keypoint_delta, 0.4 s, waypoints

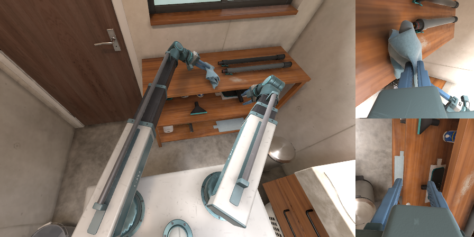R 393 663 553, -6 90 42, -14 -43 89, 44. L 180 585 734, 81 57 12, 57 -82 9, 8. Camera 1557, 0 85 53, 100 0 0

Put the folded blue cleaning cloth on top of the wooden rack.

R500500500 L476522497461553495457538494
